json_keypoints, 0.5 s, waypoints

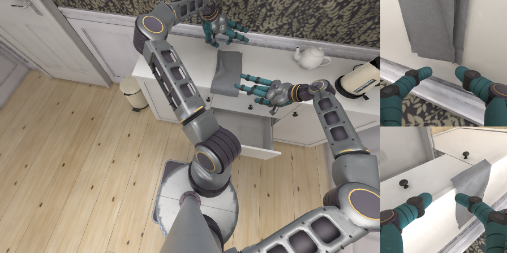R 250 657 922, -50 34 -79, -81 13 57, 50, tips 0 -40 232, 37 164 207, 0 38 234, -37 159 211. L -4 1036 955, 40 24 -89, -91 -1 -41, 50, tips 0 41 232, 37 -164 207, 0 -38 234, -37 -162 209. Camera -39 65 1740, -7 36 -93, 98 19 0
{"right": {"points": [310.6, 615.5, 1016.9, 278.7, 651.9, 901.6, 221.8, 661.3, 941.7], "thumb": [0.0, -40.5, 231.7], "index": [36.8, 164.4, 206.5], "middle": [0.0, 38.1, 234.3], "ring": [-36.8, 158.8, 211.4]}, "left": {"points": [-51.1, 1007.0, 1061.2, -35.6, 1035.8, 940.5, 28.5, 1036.6, 969.4], "thumb": [0.0, 40.6, 231.8], "index": [36.8, -163.9, 206.5], "middle": [0.0, -37.9, 234.3], "ring": [-36.8, -161.9, 208.8]}}

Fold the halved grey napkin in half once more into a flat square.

{"right": {"points": [256.7, 639.4, 931.8, 195.6, 676.9, 829.3, 151.1, 685.8, 883.4], "thumb": [0.0, -41.1, 231.8], "index": [36.9, 164.5, 206.8], "middle": [0.0, 38.2, 234.3], "ring": [-36.9, 165.3, 205.1]}, "left": {"points": [-53.3, 1006.3, 1061.2, -37.5, 1035.2, 940.5, 26.8, 1035.9, 969.7], "thumb": [0.0, 41.2, 231.9], "index": [36.9, -163.8, 206.7], "middle": [0.0, -38.6, 234.2], "ring": [-36.9, -164.4, 206.9]}}
